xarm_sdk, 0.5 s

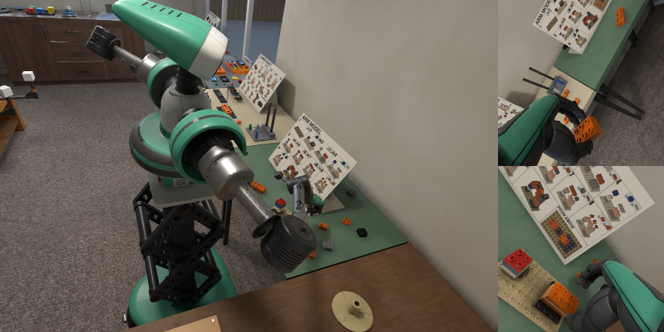R 404 -221 100, -1 -11 -99, 95 30 -4, 50, tips 15 14 124, 23 79 125, 6 79 125, -9 40 65, -22 39 60. L 142 489 133, 6 20 -98, -92 39 3, 25, tips 16 -26 124, 24 -66 125, 6 -66 125, -10 -43 56, -22 -42 51. Base. Camera -170 -791 884, 38 70 -60, 91 -39 11
right.set_servo_cartesian([403.6, -221.0, 99.7, -177.5, 5.7, 107.8])
right.set_gripper_position(445)
right.move_thumb(15.0, 13.8, 124.2)
right.move_index(23.1, 78.8, 125.3)
right.move_middle(6.2, 79.4, 125.1)
right.move_ring(-9.5, 39.9, 65.5)
right.move_little(-21.6, 39.2, 59.9)
left.set_servo_cartesian([142.1, 489.2, 132.6, 178.2, 12.1, -113.5])
left.set_gripper_position(225)
left.move_thumb(15.5, -25.6, 124.1)
left.move_index(24.1, -66.2, 124.9)
left.move_middle(6.3, -65.6, 125.2)
left.move_ring(-10.3, -42.7, 55.8)
left.move_little(-21.9, -41.6, 51.0)
base.move(0.0, 0.0, 0.0)

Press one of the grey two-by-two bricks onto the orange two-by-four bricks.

right.set_servo_cartesian([429.0, -262.3, 100.0, -178.6, 2.8, 125.3])
right.move_thumb(14.5, 13.4, 124.2)
right.move_index(23.1, 78.9, 125.3)
right.move_middle(6.2, 79.2, 125.2)
right.move_ring(-9.5, 39.9, 65.6)
right.move_little(-21.5, 39.2, 60.0)
left.set_servo_cartesian([142.1, 489.1, 132.6, 178.2, 12.1, -113.5])
left.set_gripper_position(95)
left.move_thumb(18.2, -55.5, 113.2)
left.move_index(22.1, -51.8, 120.1)
left.move_middle(5.9, -48.9, 117.4)
left.move_ring(-10.4, -43.0, 55.4)
left.move_little(-21.2, -40.7, 52.0)
